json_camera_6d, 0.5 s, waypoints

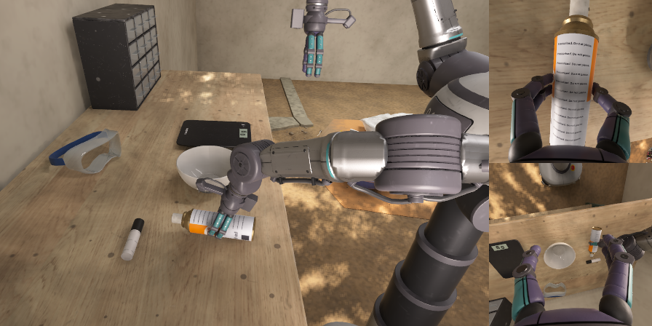R 121 -178 592, -5 93 38, -2 38 -93, 72, tips 0 -41 98, 8 42 98, -8 42 98. L -51 113 596, -40 68 61, 14 -61 78, 39, tips 0 27 96, 8 -23 97, -8 -23 97. Camera 461, 5 -84 -53
{"right": {"position": [0.121, -0.178, 0.592], "rotation": [0.999, 0.050, 0.003, -0.016, 0.376, -0.927], "gripper": 0.072, "thumb": [0.000, -0.041, 0.098], "index": [0.008, 0.042, 0.098], "middle": [-0.008, 0.042, 0.098]}, "left": {"position": [-0.051, 0.113, 0.596], "rotation": [-0.904, -0.401, -0.149, 0.143, -0.611, 0.778], "gripper": 0.039, "thumb": [0.000, 0.027, 0.096], "index": [0.008, -0.023, 0.097], "middle": [-0.008, -0.023, 0.097]}}

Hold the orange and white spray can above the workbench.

{"right": {"position": [0.084, -0.137, 0.610], "rotation": [0.997, 0.055, -0.056, -0.061, 0.094, -0.994], "gripper": 0.057, "thumb": [0.000, -0.029, 0.097], "index": [0.008, 0.031, 0.098], "middle": [-0.008, 0.031, 0.098]}, "left": {"position": [-0.047, 0.098, 0.582], "rotation": [-0.775, -0.624, 0.099, 0.476, -0.474, 0.741], "gripper": 0.024, "thumb": [0.000, 0.004, 0.090], "index": [0.008, -0.005, 0.092], "middle": [-0.008, -0.005, 0.093]}}
